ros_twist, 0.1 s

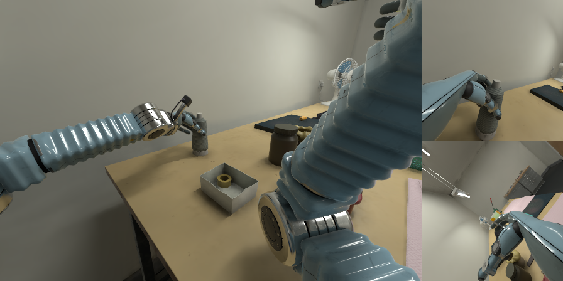R 609 -191 372, 91 40 5, 41 -91 -4, 108, tips 16 23 126, 25 155 127, 7 155 127, -11 156 122, -28 156 103. L 893 79 97, 32 -72 -61, -94 -32 -11, 46, tips 16 -58 128, 24 -120 127, 6 -122 127, -11 -119 122, -28 -119 106. Camera 298 6 285, 93 5 -36, 6 -100 0

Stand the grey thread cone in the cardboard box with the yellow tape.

right_twist: {linear: {x: 0.000, y: 0.000, z: 0.000}, angular: {x: 0.00, y: 0.00, z: 0.00}}
right_gripper: {position: 0.108}
right_thumb: {thumb_x: 0.000, thumb_y: 0.000, thumb_z: 0.000}
right_index: {index_x: 0.000, index_y: 0.000, index_z: 0.000}
right_middle: {middle_x: 0.000, middle_y: 0.000, middle_z: 0.000}
right_ring: {ring_x: 0.000, ring_y: 0.000, ring_z: 0.000}
right_little: {little_x: 0.000, little_y: 0.000, little_z: 0.000}
left_twist: {linear: {x: -0.015, y: -0.006, z: 0.128}, angular: {x: 0.00, y: 0.00, z: 0.00}}
left_gripper: {position: 0.031}
left_thumb: {thumb_x: 0.000, thumb_y: 0.000, thumb_z: 0.000}
left_index: {index_x: 0.000, index_y: 0.000, index_z: 0.000}
left_middle: {middle_x: 0.000, middle_y: 0.000, middle_z: 0.000}
left_ring: {ring_x: 0.000, ring_y: 0.000, ring_z: 0.000}
left_little: {little_x: 0.000, little_y: 0.000, little_z: 0.000}
